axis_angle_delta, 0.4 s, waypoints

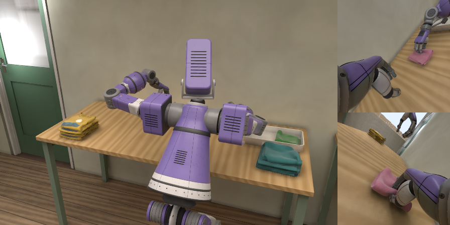R 597 73 19, 7 28 -96, 9 96 28, 7, tips 16 40 122, 21 62 125, 3 62 124, -13 60 122. L 504 349 202, 0 0 -100, -90 43 0, 34, tips 15 -22 125, 21 -71 125, 4 -71 125, -13 -72 122. Base. Camera -1116 -365 879, 85 36 -39, 38 -92 -1

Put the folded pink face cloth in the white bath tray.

right position: 0.1 0.1 0.7; rotation: -0.83 0.55 0.01 0.4; gripper: 0.0; thumb: 0.1 1.1 -0.4; index: 0.0 -1.0 -0.3; middle: 0.1 -0.5 -0.1; ring: 0.0 -0.2 -0.1
left position: 0.0 0.0 0.0; gripper: 3.4; thumb: 0.0 0.0 0.0; index: 0.0 0.0 0.0; middle: 0.0 0.0 0.0; ring: 0.0 0.0 0.0
base: 0.0 0.0 0.0
